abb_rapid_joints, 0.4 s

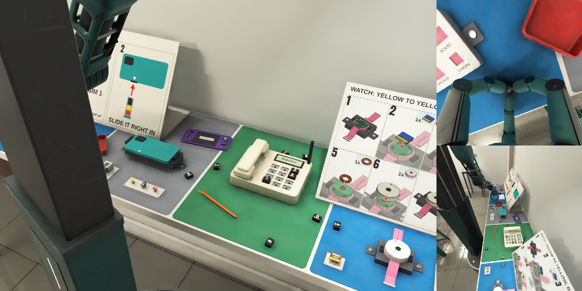R joints -103 25 44 -42 -51 -105, 37 454 5, 0 0 -100, -65 -76 0, 16, tips 0 -15 136, 14 8 137, -15 9 137. Torso joints 841. Base. Camera -268 -554 734, 55 57 -61, 72 -69 0
MoveAbsJ [-102.7,25.3,43.8,-41.8,-51.0,-104.6], vmax, fine, tool0;
g_MoveTo 16.1;
Set_thumb [0.0,-15.4,135.8];
Set_index [13.9,8.0,137.0];
Set_middle [-15.2,8.8,137.0];
Set_torso [840.9];
Set_base [0.0,0.0,0.0];

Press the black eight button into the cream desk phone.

MoveAbsJ [-102.1,20.3,59.6,-37.5,-60.3,-111.4], vmax, fine, tool0;
g_MoveTo 1.1;
Set_thumb [0.0,-11.2,132.9];
Set_index [5.0,3.1,130.3];
Set_middle [-6.2,3.8,130.3];
Set_base [0.1,0.0,0.0];
